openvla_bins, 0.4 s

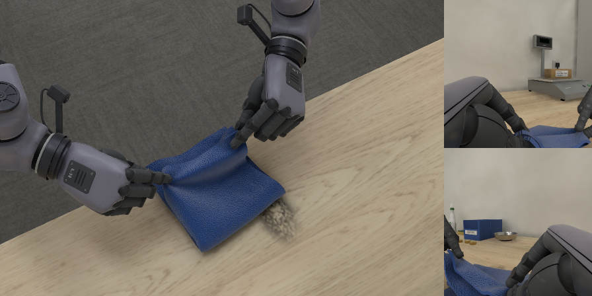R -90 47 751, 71 18 68, 59 39 -71, 0, tips 13 39 125, 21 51 126, 5 45 63, -12 43 56, -28 40 50. L 26 -14 772, -58 77 27, -31 -51 80, 0, tips 13 -39 126, 21 -54 127, 5 -45 63, -12 -43 55, -28 -40 51. Base. Camera 740, 5 -50 -87

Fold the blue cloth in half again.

125 127 128 128 128 128 0 128 128 128 128 128 128 128 128 128 128 128 128 128 128 128 125 127 130 128 128 128 0 128 128 128 128 128 128 128 128 128 128 128 128 128 128 128 128 128 128
